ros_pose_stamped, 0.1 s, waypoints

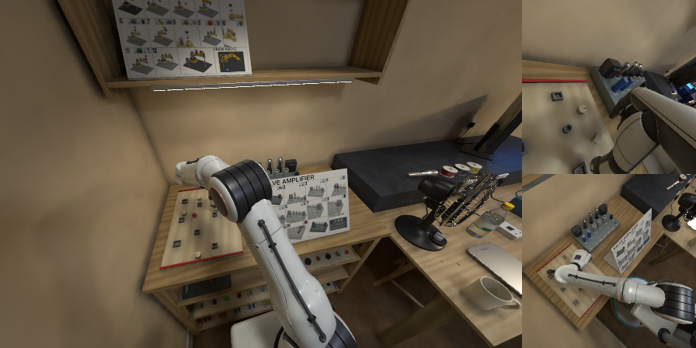R 684 138 884, -8 -8 -99, 52 -86 3, 65, tips 21 6 177, 21 124 178, 9 62 106, -15 57 94, -30 56 84. Base. Camera 25 134 1545, 77 -21 -61, -27 -96 0
pose: {position: {x: 0.6838, y: 0.1384, z: 0.8843}, orientation: {x: 0.962, y: 0.267, z: -0.050, w: 0.030}}
gripper: {position: 0.0649}
thumb: {thumb_x: 0.0214, thumb_y: 0.0065, thumb_z: 0.1767}
index: {index_x: 0.0214, index_y: 0.1237, index_z: 0.1782}
middle: {middle_x: 0.0085, middle_y: 0.0616, middle_z: 0.1056}
ring: {ring_x: -0.0145, ring_y: 0.0569, ring_z: 0.0936}
little: {little_x: -0.0300, little_y: 0.0555, little_z: 0.0844}
base: {forward: 0.0000, left: 0.0000, turn_left: 0.000}

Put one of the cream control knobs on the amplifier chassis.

pose: {position: {x: 0.6865, y: 0.1409, z: 0.8825}, orientation: {x: 0.951, y: 0.271, z: -0.139, w: 0.049}}
gripper: {position: 0.0451}
thumb: {thumb_x: 0.0213, thumb_y: 0.0205, thumb_z: 0.1767}
index: {index_x: 0.0214, index_y: 0.1086, index_z: 0.1782}
middle: {middle_x: 0.0084, middle_y: 0.0620, middle_z: 0.1057}
ring: {ring_x: -0.0137, ring_y: 0.0563, ring_z: 0.0923}
little: {little_x: -0.0303, little_y: 0.0555, little_z: 0.0837}
base: {forward: 0.0002, left: -0.0004, turn_left: 0.000}
